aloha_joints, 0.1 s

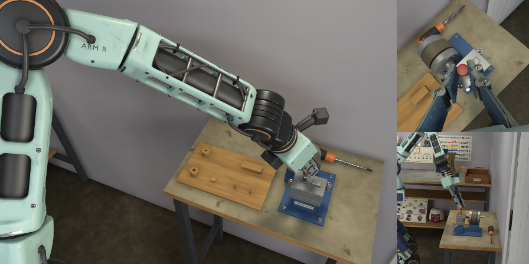R joints 3 34 -58 114 70 29 -57, 409 -438 155, 33 -40 -85, -75 -66 1, 19. Torso joints 331. Base. Camera -95 -310 773, 69 15 -71, 14 -99 -8
[0.047, 0.594, -1.017, 1.989, 1.213, 0.507, -1.003, 0.14, 0.331, 0.000, 0.000, 0.000]

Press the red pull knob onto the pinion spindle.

[0.049, 0.596, -1.011, 1.991, 1.218, 0.504, -1.007, 0.00, 0.331, 0.000, 0.000, 0.000]
